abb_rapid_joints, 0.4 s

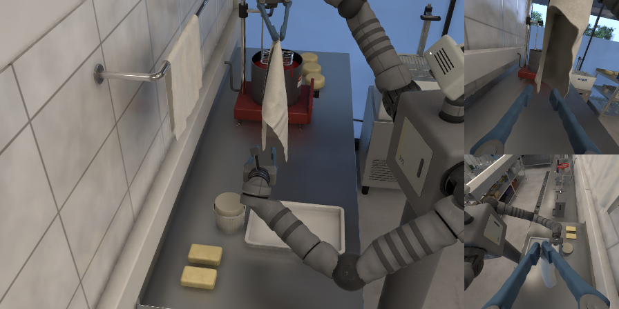R joints -21 129 45 70 -52 123 -106, 444 -297 588, 0 76 -65, 100 0 0, 2. L joints 52 4 -53 77 -84 67 -84, 485 -240 205, -28 -95 -11, -96 28 0, 38. Camera 731 1034 1168, -9 -80 -60, -99 12 -2
T_ROB_R: MoveAbsJ [-21.3,129.0,44.9,70.3,-51.9,123.1,-106.3], vmax, fine, tool0;
T_ROB_R: g_MoveTo 2.2;
T_ROB_L: MoveAbsJ [52.4,4.4,-53.4,77.5,-83.6,67.3,-83.7], vmax, fine, tool0;
T_ROB_L: g_MoveTo 37.7;

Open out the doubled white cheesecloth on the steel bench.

T_ROB_R: g_MoveTo 0.0;
T_ROB_L: MoveAbsJ [52.2,-0.3,-53.7,73.7,-85.7,66.1,-83.9], vmax, fine, tool0;
